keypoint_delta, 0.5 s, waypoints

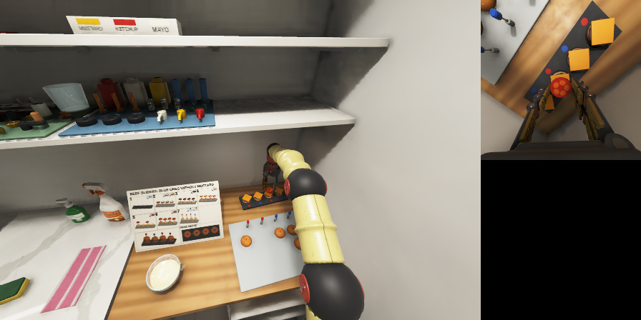R 185 725 729, 0 100 -1, -83 1 56, 48. Base. Camera 807, 0 57 82, 100 0 0

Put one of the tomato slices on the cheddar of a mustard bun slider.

R499508500494501503502500498 B500500500
